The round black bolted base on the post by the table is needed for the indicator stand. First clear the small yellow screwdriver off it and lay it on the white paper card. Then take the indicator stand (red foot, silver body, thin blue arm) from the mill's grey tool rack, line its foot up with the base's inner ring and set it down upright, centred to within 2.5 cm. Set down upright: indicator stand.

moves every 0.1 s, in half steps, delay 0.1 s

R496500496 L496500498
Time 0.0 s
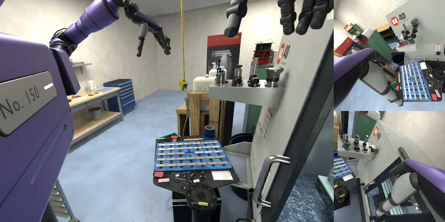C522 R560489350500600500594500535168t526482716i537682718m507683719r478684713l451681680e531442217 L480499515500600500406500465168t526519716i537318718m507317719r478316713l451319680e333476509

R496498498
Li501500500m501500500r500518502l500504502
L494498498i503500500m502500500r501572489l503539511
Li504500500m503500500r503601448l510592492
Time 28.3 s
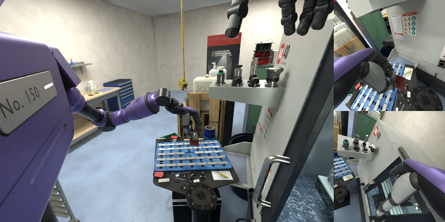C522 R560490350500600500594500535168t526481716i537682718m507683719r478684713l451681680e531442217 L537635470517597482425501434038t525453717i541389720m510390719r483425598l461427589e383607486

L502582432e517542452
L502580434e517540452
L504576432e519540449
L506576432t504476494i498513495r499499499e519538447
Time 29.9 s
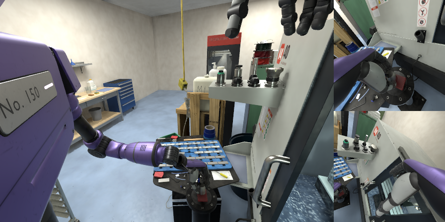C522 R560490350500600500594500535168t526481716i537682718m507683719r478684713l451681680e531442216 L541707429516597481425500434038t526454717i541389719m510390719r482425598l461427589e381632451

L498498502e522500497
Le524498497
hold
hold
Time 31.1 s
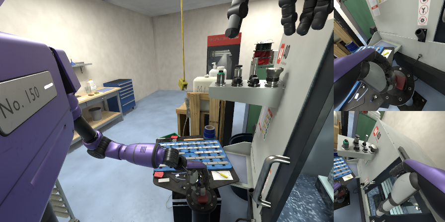C522 R560490350500600500594500535168t526482716i537682718m507683719r478684713l451681680e531442216 L542709430517597482425501434038t526454717i541389719m510390719r482425598l461427589e381632450

L494502496
L494502496500498498500
L494502496
L494504496500500500500
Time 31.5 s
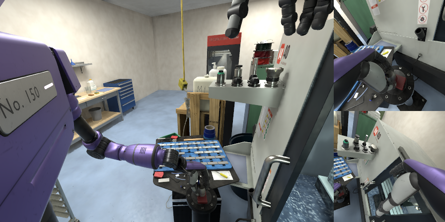C522 R560490350500600500594500535168t526482716i537682718m507683719r478684713l451681680e531442216 L541711429518597482425501433038t526454717i541389719m510390718r482425598l461427589e380633449

L496506498
R498500498 L496492498
R498500498
hold
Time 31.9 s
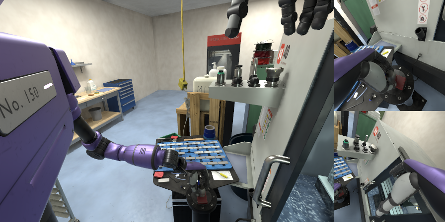C522 R560490350500600500594500535168t526481716i537682718m507683719r478684713l451681680e531442216 L541711429517597482425501433038t526454717i541389719m510390718r482425598l461427589e380633449

L498492500
L498492500
hold
L498498498t501488498i499507499m500505499
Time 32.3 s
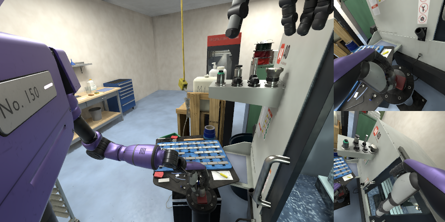C522 R560490349500600500594500535168t526481716i537682718m507683719r478684713l451681680e531442216 L541711429517597482425501433038t526454717i541389719m510390718r482425598l461427589e380633449

Lt499500500i500501500m500501500l500500501
Lt500501500i500499500m500499500l500500501
Lt500502500i500497500m500497500l501500500
Lt500503500i500496500m500496500l501500500
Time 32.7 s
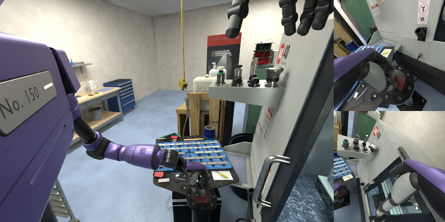C522 R560490349500600500594500535168t526481716i537682718m507683719r478684713l451681680e531442216 L541711429518597482425501433040t526455718i542388719m510390719r482425598l461427590e380633449

Lt500507500i500491500m500489500r500501503l501501503
Lt500514500i500484500m500481500r500500506l502505505
Lt501520500i500478500m501478500r500502506l501502505
Lt501518500i500479500m501479500r501506508l502504506
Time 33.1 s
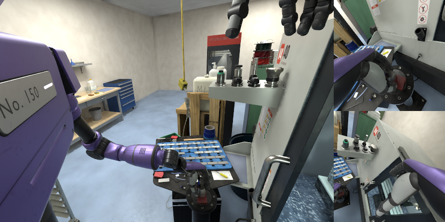C522 R560490349500600500594500535168t526481716i537682718m507683719r478684713l451681680e531442216 L541711429518597482425501433055t526461718i542379719m510380719r482425600l461428591e380633448

Lt500510500r500505507l501501508
Lr500503506
Lt500501500r500500504l501499505
Lr500500503
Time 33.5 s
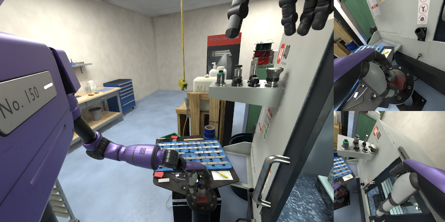C522 R560490349500600500594500535168t526481716i537682718m507683719r478684713l451681680e531442216 L541711429518597482425501433099t526481718i542355719m511355719r483431611l462432602e380633449

Lr500499503
L498492500
L498482500
L498464498
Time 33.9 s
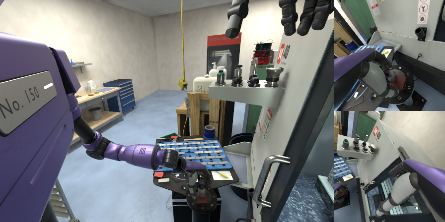C522 R560490349500600500594500535168t526481716i537682718m507683719r478684713l451681680e531442216 L541710429518597482425501433100t526482718i542355719m511355719r483430615l463432604e380633449

L498446498
L498422498e532488517
L498404500e539484525
L500394502e545484525
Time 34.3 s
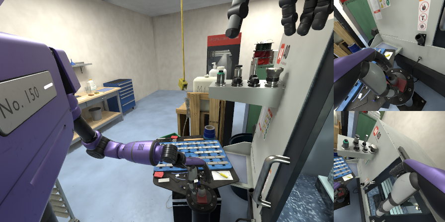C522 R560490349500600500594500535168t526481716i537682718m507683719r478684713l451681680e532442216 L541701429518597482426502433100t526481718i542355719m511355719r483430615l463432604e379632451

L500394500e551484523
L498398496e551484521
L492408492e548486517
L482422483e540490511
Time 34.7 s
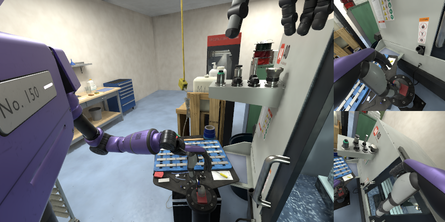C522 R560490349500600500594500535168t526481716i537682718m507683719r478684713l451681680e531442216 L541678429519596482426502433100t526481718i542355719m511355719r483430615l463432604e383629456

L465436469e526496503
L457454461e516500496
L459470463e514502492
L469482471e518500493
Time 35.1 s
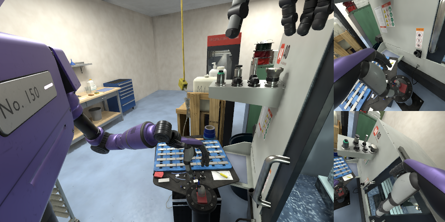C522 R560490349500600500594500535168t526481716i537682718m507683719r478684713l451681680e531442216 L534661423519596482426502433100t526481718i542355719m511355719r483430615l463432604e383629456

L479490481
L488496488
hold
hold
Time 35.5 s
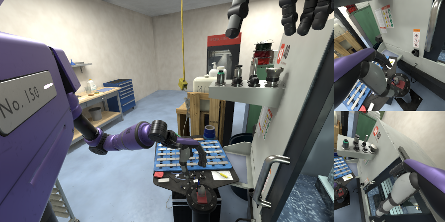C522 R560490349500600500594500535168t526482716i537682718m507683719r478684713l451681680e532442216 L529658419519597482426502433100t526481718i542355719m511355719r483430615l463432604e381629455

hold
hold
hold
hold
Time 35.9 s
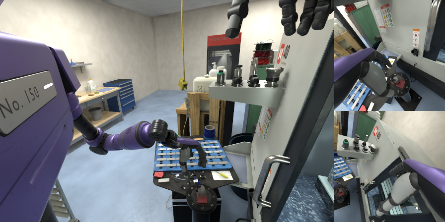C522 R560490349500600500594500535168t526481716i537682718m507683719r478684713l451681680e532442216 L529658419518597482425501433100t526481718i542355719m511355719r483430615l463432604e382629455

hold
hold
hold
hold
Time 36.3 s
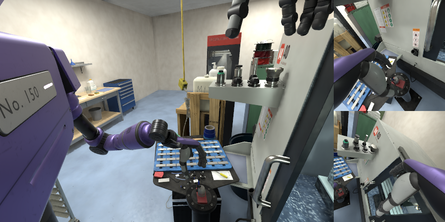C522 R560490349500600500594500535168t526481716i537682718m507683719r478684713l451681680e531442216 L529658419518597482425501433100t526481718i542355719m511355719r483430615l463432604e382629455

hold
hold
hold
hold
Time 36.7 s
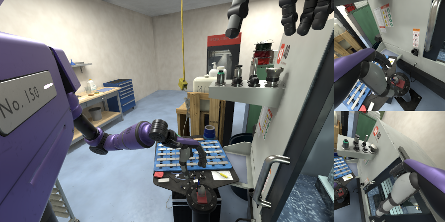C522 R560490349500600500594500535168t526481716i537682718m507683719r478684713l451681680e531442216 L529658419518597482425501433100t526481718i542355719m511355719r483430615l463432604e382629455

hold
hold
hold
hold
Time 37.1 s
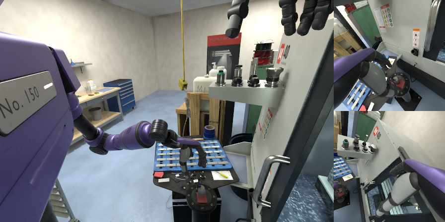C522 R560490349500600500594500535168t526481716i537682718m507683719r478684713l451681680e531442216 L529658419518597482425501433100t526481718i542355719m511355719r483430615l463432604e382629455

done
